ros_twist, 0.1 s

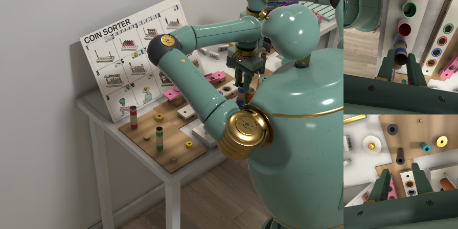R 498 -215 140, 0 0 -100, -100 0 0, 40. L 371 -34 137, 1 0 -100, 100 1 1, 23. Base. Camera -605 1068 1241, 59 -49 -64, -64 -77 0

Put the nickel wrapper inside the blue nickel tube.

right_twist: {linear: {x: 0.000, y: 0.000, z: 0.000}, angular: {x: 0.00, y: 0.00, z: 0.00}}
right_gripper: {position: 0.040}
left_twist: {linear: {x: 0.002, y: -0.001, z: -0.026}, angular: {x: 0.00, y: 0.00, z: 0.00}}
left_gripper: {position: 0.021}
cmd_vel: {linear: {x: 0.000, y: 0.000}, angular: {z: 0.00}}
